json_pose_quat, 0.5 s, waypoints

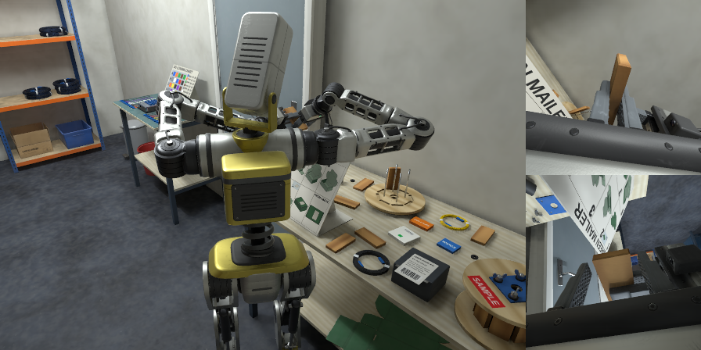R 365 -224 1149, 62 35 -70, -50 87 -1, 64. L 405 -205 1170, 50 -87 -1, -49 -29 82, 11. Base. Camera -932 86 1620, 88 -11 -46, -13 -99 -2
{"right": {"position": [0.365, -0.224, 1.149], "rotation": [0.372, -0.241, 0.891, 0.096], "gripper": 0.064}, "left": {"position": [0.405, -0.205, 1.170], "rotation": [0.595, 0.708, -0.031, 0.378], "gripper": 0.011}, "base": [0.000, 0.000, 0.000]}

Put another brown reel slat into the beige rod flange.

{"right": {"position": [0.363, -0.226, 1.155], "rotation": [0.364, -0.241, 0.894, 0.095]}, "left": {"position": [0.406, -0.205, 1.170], "rotation": [0.622, 0.707, 0.019, 0.336], "gripper": 0.000}}
